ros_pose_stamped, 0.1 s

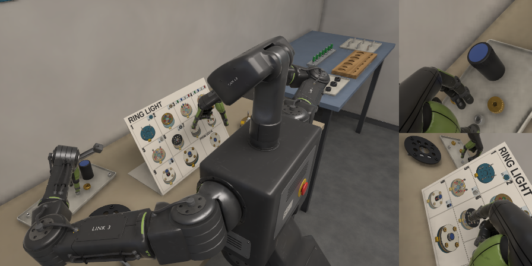R 328 -231 1040, 0 2 -100, 71 71 1, 72, tips 15 -12 123, 15 105 124, 7 44 75, -10 40 66, -21 39 60. L 632 158 884, 0 0 -100, -97 25 0, 28, tips 15 -25 124, 23 -68 125, 7 -68 125, -10 -40 66, -21 -39 60. Base. Camera -198 521 1614, 50 -66 -55, -80 -59 -2
right_pose: {position: {x: 0.3281, y: -0.2313, z: 1.0397}, orientation: {x: -0.383, y: -0.924, z: -0.007, w: 0.004}}
right_gripper: {position: 0.0715}
right_thumb: {thumb_x: 0.0153, thumb_y: -0.0119, thumb_z: 0.1230}
right_index: {index_x: 0.0149, index_y: 0.1054, index_z: 0.1236}
right_middle: {middle_x: 0.0066, middle_y: 0.0438, middle_z: 0.0749}
right_ring: {ring_x: -0.0103, ring_y: 0.0399, ring_z: 0.0665}
right_little: {little_x: -0.0213, little_y: 0.0387, little_z: 0.0595}
left_pose: {position: {x: 0.6316, y: 0.1585, z: 0.8836}, orientation: {x: 0.612, y: -0.791, z: 0.001, w: 0.001}}
left_gripper: {position: 0.0284}
left_thumb: {thumb_x: 0.0146, thumb_y: -0.0249, thumb_z: 0.1244}
left_index: {index_x: 0.0235, index_y: -0.0681, index_z: 0.1252}
left_middle: {middle_x: 0.0067, middle_y: -0.0684, middle_z: 0.1255}
left_ring: {ring_x: -0.0099, ring_y: -0.0400, ring_z: 0.0658}
left_little: {little_x: -0.0210, little_y: -0.0387, little_z: 0.0598}
base: {forward: 0.0000, left: 0.0000, turn_left: 0.000}

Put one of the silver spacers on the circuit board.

right_pose: {position: {x: 0.3284, y: -0.2310, z: 1.0396}, orientation: {x: -0.383, y: -0.924, z: -0.007, w: 0.004}}
right_gripper: {position: 0.0717}
right_thumb: {thumb_x: 0.0158, thumb_y: -0.0121, thumb_z: 0.1229}
right_index: {index_x: 0.0147, index_y: 0.1057, index_z: 0.1242}
right_middle: {middle_x: 0.0066, middle_y: 0.0437, middle_z: 0.0748}
right_ring: {ring_x: -0.0104, ring_y: 0.0399, ring_z: 0.0665}
right_little: {little_x: -0.0209, little_y: 0.0387, little_z: 0.0593}
left_pose: {position: {x: 0.6295, y: 0.1598, z: 0.8745}, orientation: {x: 0.612, y: -0.791, z: 0.001, w: 0.001}}
left_thumb: {thumb_x: 0.0147, thumb_y: -0.0257, thumb_z: 0.1243}
left_index: {index_x: 0.0234, index_y: -0.0676, index_z: 0.1251}
left_middle: {middle_x: 0.0065, middle_y: -0.0681, middle_z: 0.1255}
left_ring: {ring_x: -0.0099, ring_y: -0.0400, ring_z: 0.0657}
left_little: {little_x: -0.0207, little_y: -0.0387, little_z: 0.0599}
base: {forward: -0.0001, left: 0.0000, turn_left: 0.000}
